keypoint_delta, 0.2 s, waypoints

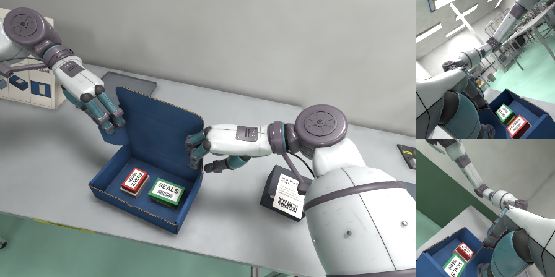R 40 418 296, -40 90 16, -90 -42 11, 17, tips 22 38 153, 30 73 155, 6 77 154. L -198 417 390, 40 90 -16, -73 41 54, 14, tips 21 -39 153, 30 -72 155, 6 -74 155. Base. Camera 599, 9 74 67, 99 -13 0

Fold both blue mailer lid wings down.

R500500500493497501507503499t500504500i500494500m500496500 L500500500506497495494504505t500496500i500506500m500505500 B500500500
